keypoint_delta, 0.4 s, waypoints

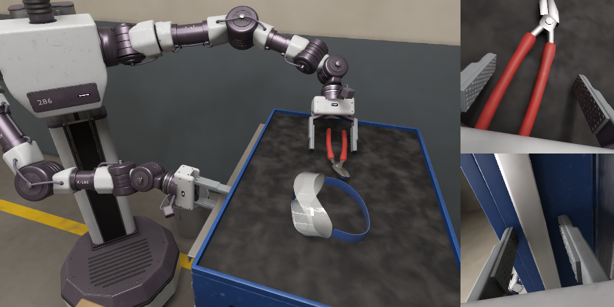R -8 520 563, 94 8 -33, -8 100 3, 52. L 282 459 713, -6 71 -70, -100 0 9, 104. Camera 584, 0 56 83, 100 1 0

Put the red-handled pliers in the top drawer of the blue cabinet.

R500500501497539499504459497 L500506499543499496455500504
